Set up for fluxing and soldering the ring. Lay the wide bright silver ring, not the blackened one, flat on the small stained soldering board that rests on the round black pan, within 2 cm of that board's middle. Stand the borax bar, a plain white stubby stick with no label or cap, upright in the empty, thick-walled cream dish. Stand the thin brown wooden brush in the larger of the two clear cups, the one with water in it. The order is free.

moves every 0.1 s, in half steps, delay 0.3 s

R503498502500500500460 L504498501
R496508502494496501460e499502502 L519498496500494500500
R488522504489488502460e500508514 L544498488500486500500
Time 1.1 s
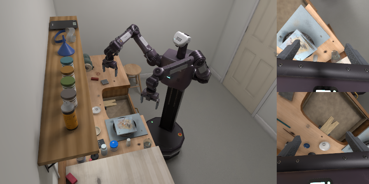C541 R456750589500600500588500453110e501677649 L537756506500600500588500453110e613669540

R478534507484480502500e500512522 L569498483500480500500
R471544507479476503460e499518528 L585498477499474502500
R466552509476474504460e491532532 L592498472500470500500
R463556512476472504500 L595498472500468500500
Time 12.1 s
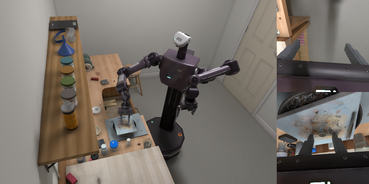C541 R494798492502581441600500503044e484758605 L600755486500600500597500524110e667672522

R525480421509500501500e519446405
R524508406509500501500e536456397
R523526403509500501500
R522536412506500502500
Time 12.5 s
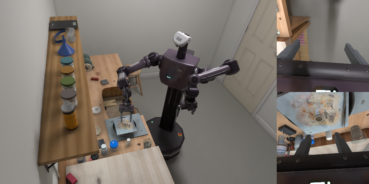C541 R497786487501583444600500503056e483751598 L600755486500600500597500524110e667672522

R519540431504500501500
R512538453
R505522474
R501508496499502502500
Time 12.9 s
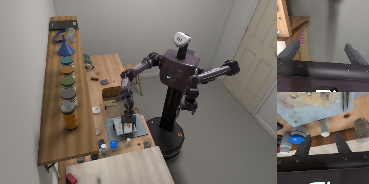C541 R501793466501586449600500503056e493744577 L601756485500600500597500524110e667672522

hold
R499500504500500500500
hold
hold
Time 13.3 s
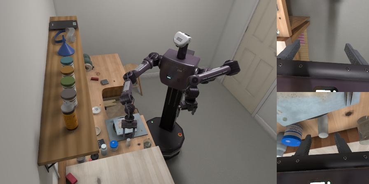C541 R502797461501586450600501503056e499744571 L601755485500600500597500524110e668672522

R504520491
R505542482501500498500
R505548484501500498500
R503538488
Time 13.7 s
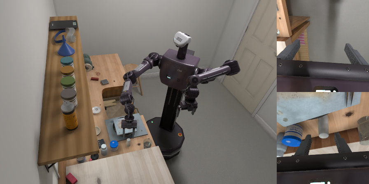C541 R502798461501586450600501503056e499744571 L601755485500600500597500524110e667672522

R502528494
R501518498
R499508502
hold
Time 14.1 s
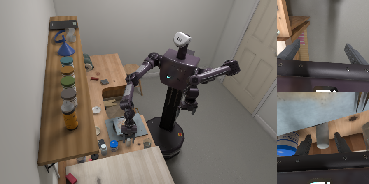C541 R503808457502587450600500503056e504746567 L601756485500600500597500524110e667672522

hold
R502498504500500500460
R502498504500500500460
R502498504500500500460
R501498503500500500460
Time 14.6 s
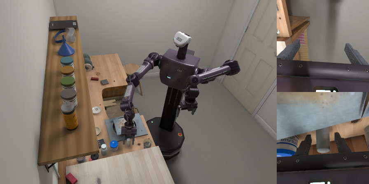C541 R503810456501587450600500503056e506746566 L601755485500600500597500524110e668672522

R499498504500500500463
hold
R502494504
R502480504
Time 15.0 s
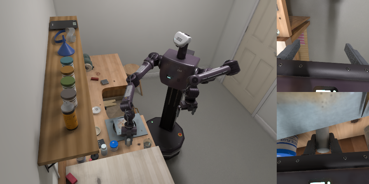C541 R503810456501587451600500503029e506746565 L601755485500600500597500524110e667672522

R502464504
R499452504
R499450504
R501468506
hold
